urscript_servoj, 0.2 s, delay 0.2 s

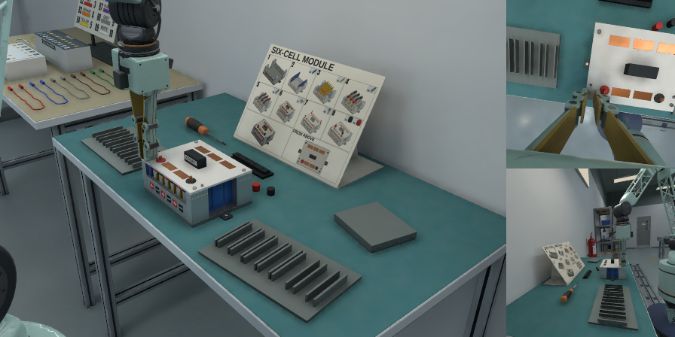R joints 54 20 119 2 40 32, 395 -490 115, 2 1 -100, -100 -4 -2, 14. Torso joints 10. Camera -681 5 668, 71 -54 -46, -60 -80 0
servoj([0.9424, 0.3560, 2.0767, 0.0312, 0.7043, 0.5645])
rq_move(235)
set_torso([0.010])

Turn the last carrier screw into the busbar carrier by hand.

servoj([0.9287, 0.3859, 2.0264, 0.0008, 0.7307, 0.6082])
rq_move(239)
